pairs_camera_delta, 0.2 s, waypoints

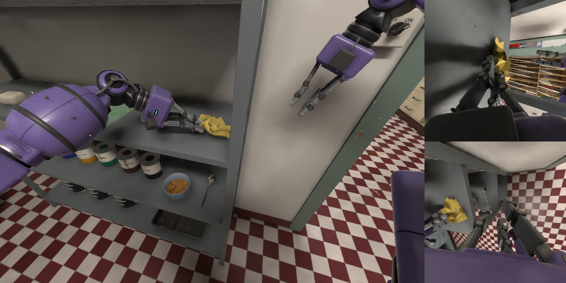R 258 -112 461, -31 63 71, 77 60 -20, 22. L -48 -61 525, 83 30 47, 52 -73 -45, 0. Camera 1231, 0 -78 -62

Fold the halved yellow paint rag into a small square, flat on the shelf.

R: position x=+0 y=+0 z=+0 | L: position x=-3 y=+2 z=+1 rotation rx=-0.2 ry=-0.1 rz=+0.4 grip=+1
